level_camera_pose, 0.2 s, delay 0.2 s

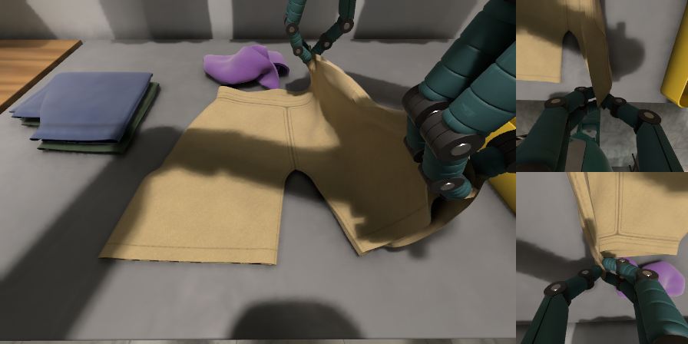R 88 154 374, 0 100 9, -100 0 0, 0, tips 0 -8 144, 12 8 146, -12 8 145. L 131 106 87, 4 100 1, 100 -4 0, 0, tips 0 7 143, 12 -8 145, -12 -9 145. Base. Head 0 52. Camera 1025, 0 79 62, 100 0 0
R522539344500600509400500500000t500500500i500500500m500500500 L533526272504600501600496500000t500500500i500500500m500500500 B500500500 E500500

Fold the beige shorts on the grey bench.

R516537344500600509400500500000t500506497i500494498m500495498 L520523272508600500600492500000t500495498i500503499m500504499
